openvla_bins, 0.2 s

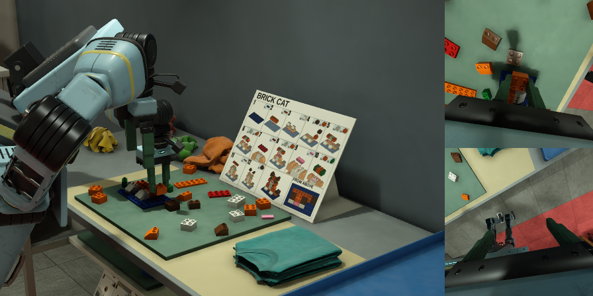R -166 10 1488, 1 95 31, 38 29 -88, 110. L -175 106 2050, 1 95 31, -83 18 -52, 31. Base. Camera 1613, -1 -95 -31

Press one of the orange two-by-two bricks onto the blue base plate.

128 128 128 128 128 128 255 125 129 147 128 128 128 1 128 128 128
